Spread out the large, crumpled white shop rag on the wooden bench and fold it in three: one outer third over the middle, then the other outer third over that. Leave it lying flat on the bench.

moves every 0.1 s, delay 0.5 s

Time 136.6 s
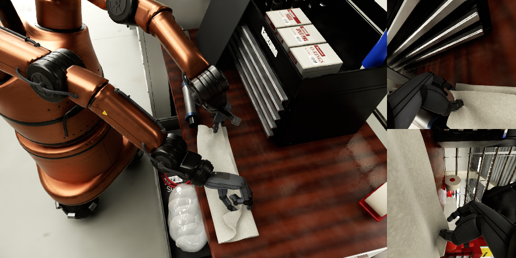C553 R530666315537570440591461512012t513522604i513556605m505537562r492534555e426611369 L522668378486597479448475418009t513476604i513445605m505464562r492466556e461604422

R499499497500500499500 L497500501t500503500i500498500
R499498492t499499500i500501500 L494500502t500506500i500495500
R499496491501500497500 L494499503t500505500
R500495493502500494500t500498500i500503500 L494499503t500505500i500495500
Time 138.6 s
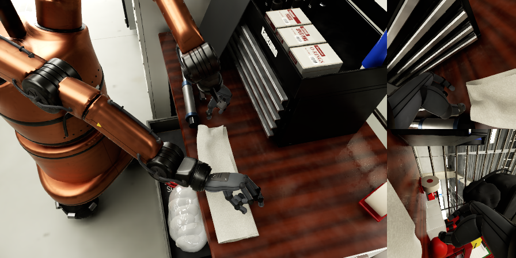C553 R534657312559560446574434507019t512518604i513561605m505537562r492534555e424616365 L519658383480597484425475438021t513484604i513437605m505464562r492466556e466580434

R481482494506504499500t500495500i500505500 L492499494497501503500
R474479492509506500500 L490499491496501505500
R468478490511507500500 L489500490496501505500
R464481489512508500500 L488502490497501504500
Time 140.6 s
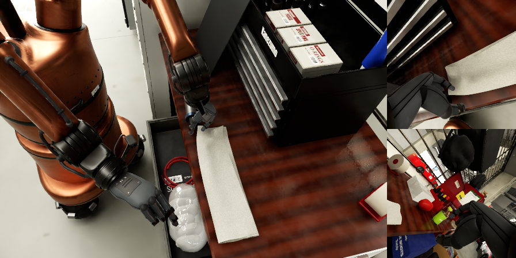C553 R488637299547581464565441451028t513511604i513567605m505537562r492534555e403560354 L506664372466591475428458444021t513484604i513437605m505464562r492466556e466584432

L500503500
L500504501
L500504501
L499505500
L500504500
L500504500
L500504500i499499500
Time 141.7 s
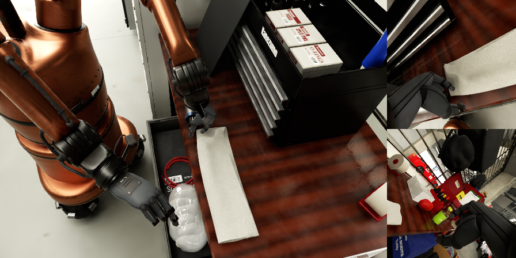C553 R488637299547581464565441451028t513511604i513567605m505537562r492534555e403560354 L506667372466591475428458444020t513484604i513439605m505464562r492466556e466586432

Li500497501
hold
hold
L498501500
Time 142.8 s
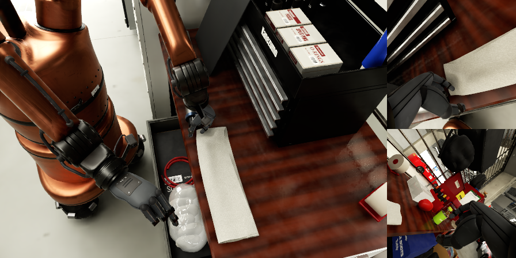C553 R488637299547581464565441451028t513511604i513567605m505537562r492534555e403560354 L505667372467591475428458444022t513484604i513437605m505464562r492466556e466585431

L497472503i500502500
L497476504i500501500
L499485503
hold
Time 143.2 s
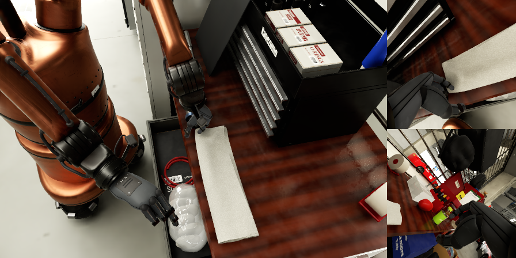C553 R488638299546581464565441451028t513511604i513567605m505537562r492534555e403560354 L503665371466591475428458444024t513485604i512433605m505464562r492466556e465582432

L500499500
hold
L500500500t500498500i500502500
L506508499t500496500i500504500r500500499
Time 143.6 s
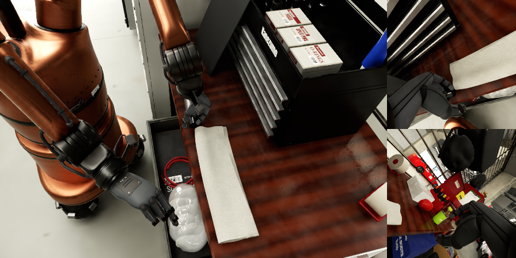C553 R488637299547581464565441451028t513511604i513567605m505537562r492534555e403560354 L502654372467591475428458444025t512486604i513434605m505464562r492466556e464576435

L514517499t500498500i500502500r500500499
L515524498t500496500i500504500
L511525498t500501500i500499500r500500501
L505517499t500501500i500499500r500500501
hold
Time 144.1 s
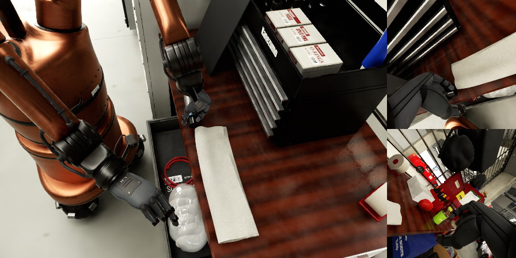C553 R488637299547581464565441451028t513511604i513567605m505537562r492534555e403560354 L502654372466591475428458445023t513486604i513435605m505464562r492466556e465577434

L500500500
hold
hold
L499501500
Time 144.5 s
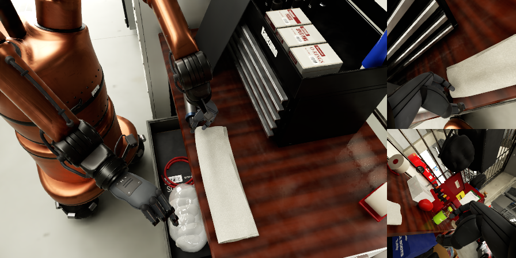C553 R488638299546581464565441451028t513511604i513567605m505537562r492534555e403560354 L508664372466591475428458444020t513483604i513438605m505464562r492466555e466586431

L500503500
L500504500
L500504500
L500504501
L500504501
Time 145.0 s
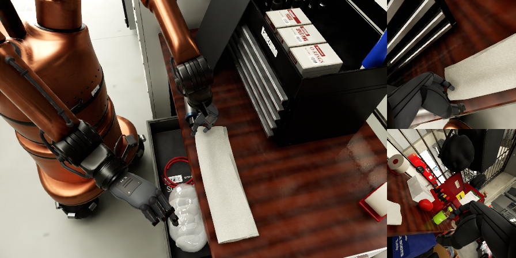C553 R488637299547581464565441451028t513511604i513567605m505537562r492534555e403560354 L508665371466591475428458444022t512484604i513437605m505464562r492466556e466586431

L500504500
L500504500
L499499500
hold
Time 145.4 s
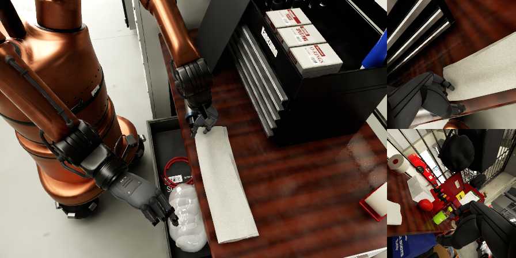C553 R488637299547581464565441451028t513511604i513567605m505537562r492534555e403560354 L508667372466591475428458444021t512484604i513437605m505464562r492466556e466588431

hold
Li500498500
hold
hold
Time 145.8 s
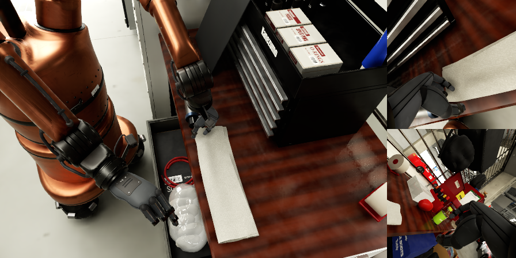C553 R488637299547581464565441451028t513511604i513567605m505537562r492534555e403560354 L508668372467591475428458444021t512484604i513438605m505464562r492466556e466588431

L496500498i500499501
L493500497
L491500496
L492500496
L494496497
L495489498t500502500i499498500
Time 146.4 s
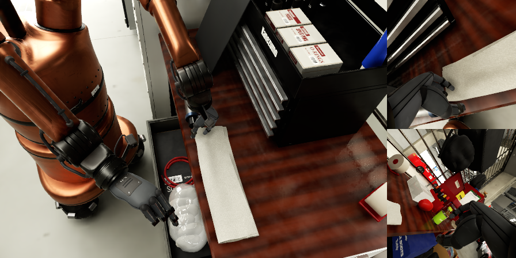C553 R488637299546581464565441451028t513511604i513567605m505537562r492534555e403560354 L507667371467591475428458444022t512484604i513436605m505464562r492466556e466588431

L495478499
L496472500t500501500i500500499
L497480501
hold
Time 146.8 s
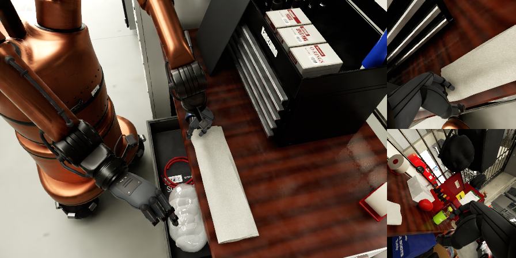C553 R488638299546581464565441451028t513511604i513567605m505537562r492534555e403560354 L504667370467591475428458444022t512484604i513436606m505464562r492466556e465586430

hold
hold
Rt500498500i500503500 L498494501500501499500t500505500i500495500
Rt500495500i500505500 L496486502500503498500
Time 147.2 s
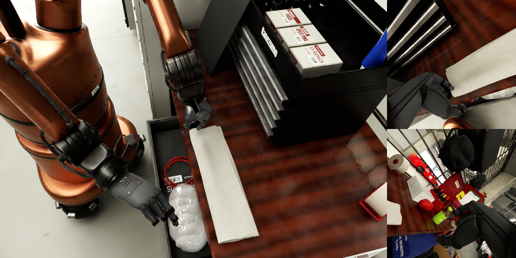C553 R488637299547581464565441451028t513511604i513567605m505537562r492534555e403560354 L502658370467591475428458444023t512486604i512436605m505464562r492466556e464580432

L494477503501505497500
Rt500495500i500504500 L491470504502507496500t500505500i500495500
L488467507503510495500t500511500i500489500
Rt500496500i500504500 L485466509503511495500
L484467510503512494500
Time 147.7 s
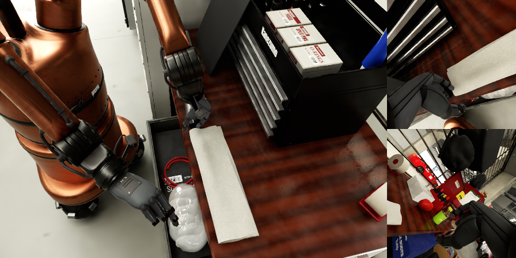C553 R488638299546581464565441451030t512510604i513569605m505537562r492534555e403560354 L502656370467591475427459445027t512488604i513433605m505464562r492466556e464577433

Rt500495500i500504500 L484469511503513493500
Ri500503500 L484470511503512493500
Rt500496500i500504500 L485472510503511494500
L488479508502509496500
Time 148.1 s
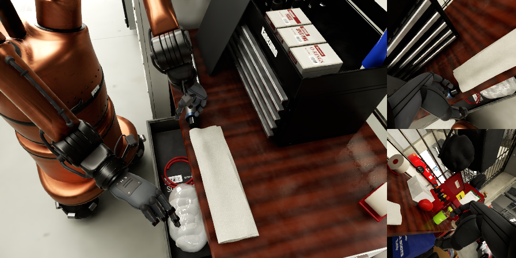C553 R488637299547581464565441451038t512505604i513574605m505537562r492534555e403560354 L498643372471594482418466454040t512497605i512424605m505464562r492466556e461565438

L492487505501506498500
L497494503501503499500
L499498501
hold
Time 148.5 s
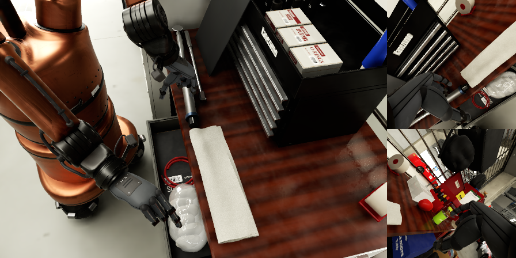C553 R488637299547581464565441451045t512500604i512578605m505537562r492534555e403560354 L491630377478597491408476468046t512501604i512420605m505464562r492466556e455553445

hold
hold
hold
hold
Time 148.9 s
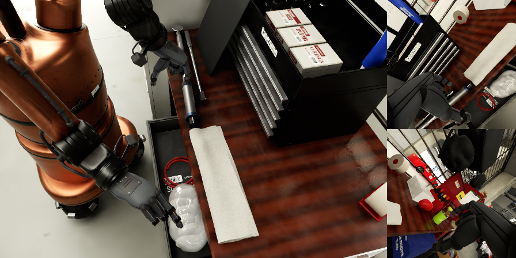C553 R488637299547581464565441451048t512498604i512580605m505537562r492534555e403560354 L488625379481598494405480475046t512501604i512420605m505464562r492466556e454550447

hold
hold
hold
hold
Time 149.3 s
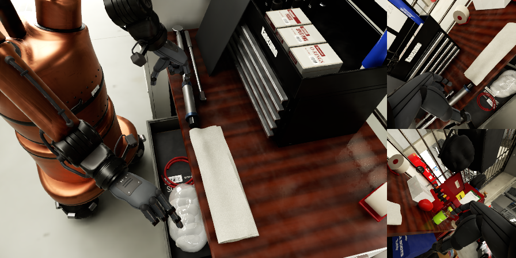C553 R488637299547581464565441451048t512498604i512580605m505537562r492534555e403560354 L488625379481598495405480475046t512501604i512420605m505464562r492466556e454550447

hold
hold
hold
hold
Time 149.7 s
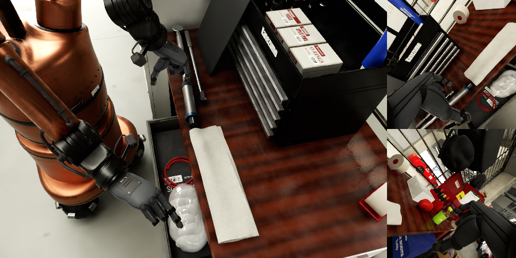C553 R488637299547581464565441451048t512498604i512580605m505537562r492534555e403560354 L488625379481598494405480475046t512501604i512420605m505464562r492466556e454550447

done
